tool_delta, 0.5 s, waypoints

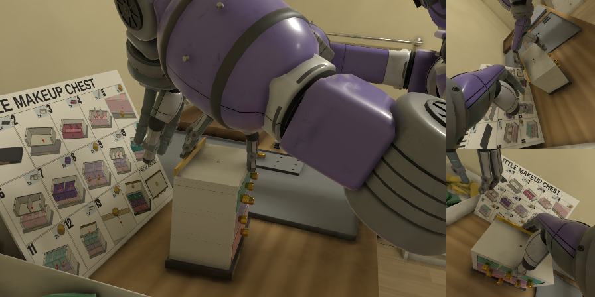R 19 257 704, -7 99 -15, -97 -3 26, 96, tips 5 -3 123, 22 110 122, 3 108 126, -12 108 121. L -75 197 565, -20 98 2, -12 0 -99, 24, tips 15 -27 124, 21 -66 126, 4 -66 126, -13 -66 121. Base. Camera 426, 3 32 95, 100 -9 0

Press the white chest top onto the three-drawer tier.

R499500510501500500486t506510502i500498501m500494501r500494502 L499500500t500500500i500500500m500500500r500500500 B500500500
